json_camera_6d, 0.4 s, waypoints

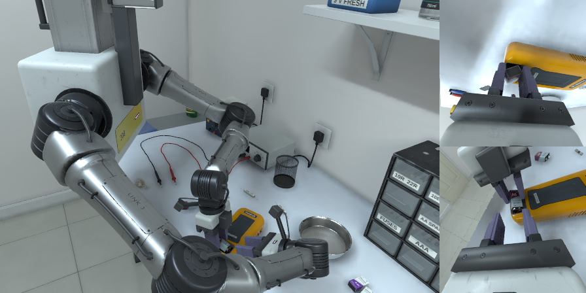R 67 261 812, -82 7 57, 54 -24 81, 36. L -7 252 864, 12 90 42, 54 -41 74, 28. Base. Camera 1470, 4 -87 -50
{"right": {"position": [0.067, 0.261, 0.812], "rotation": [-0.190, -0.968, -0.163, 0.538, -0.242, 0.807], "gripper": 0.036}, "left": {"position": [-0.007, 0.252, 0.864], "rotation": [-0.835, -0.138, 0.533, 0.538, -0.409, 0.737], "gripper": 0.028}, "base": [0.000, 0.000, 0.000]}

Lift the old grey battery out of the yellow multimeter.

{"right": {"position": [0.067, 0.261, 0.812], "rotation": [-0.194, -0.968, -0.161, 0.539, -0.243, 0.807], "gripper": 0.036}, "left": {"position": [-0.008, 0.242, 0.859], "rotation": [-0.796, -0.029, 0.605, 0.535, -0.501, 0.680], "gripper": 0.000}, "base": [0.000, 0.000, 0.000]}
